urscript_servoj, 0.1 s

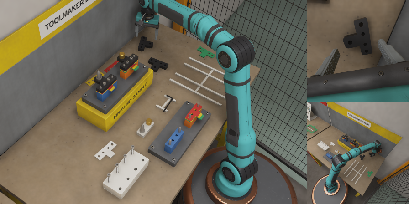R joints 28 15 85 0 79 48, 726 -354 66, 0 0 -100, 97 25 0, 88. Camera 147 1043 1292, 22 -62 -76, -91 -41 7
servoj([0.4907, 0.2702, 1.4866, 0.0043, 1.3789, 0.8300])
rq_move(51)

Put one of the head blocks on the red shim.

servoj([0.4912, 0.2697, 1.4913, 0.0044, 1.3755, 0.8294])
